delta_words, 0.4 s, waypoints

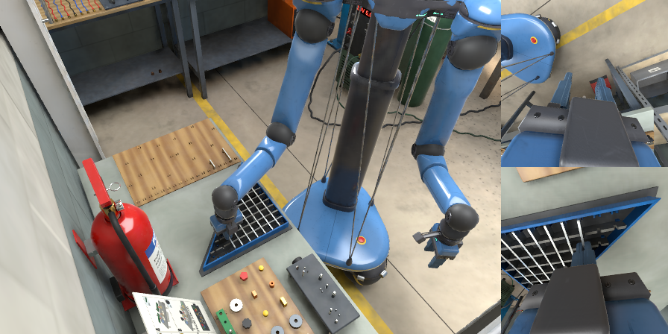R -95 1101 646, -3 100 5, -86 0 -50, 3. L 554 1077 545, 0 100 0, -10 0 -100, 46. Base. Camera 1154, -1 76 65, 100 2 0

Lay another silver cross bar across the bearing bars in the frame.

R left 1 down 9 away 2 tipnear 2 tipright 2 close 3 L right 0 B500500500
